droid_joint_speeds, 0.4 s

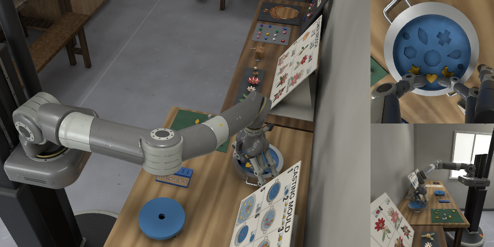R joints 16 85 75 80 124 -92 -48, 659 246 27, 2 -2 -100, 75 -66 3, 22, tips 0 -24 157, 30 110 168, 0 21 160, -30 110 168. Torso joints 781. Camera 658 -706 1122, -17 70 -69, 97 23 -1

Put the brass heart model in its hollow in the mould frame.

[0.01, -0.06, 0.00, 0.04, 0.06, -0.01, 0.07, 0.83, 0.000, -0.004, 0.001, 0.000, 0.016, -0.012, 0.000, 0.000, 0.000, 0.000, 0.016, -0.012, 0.000]
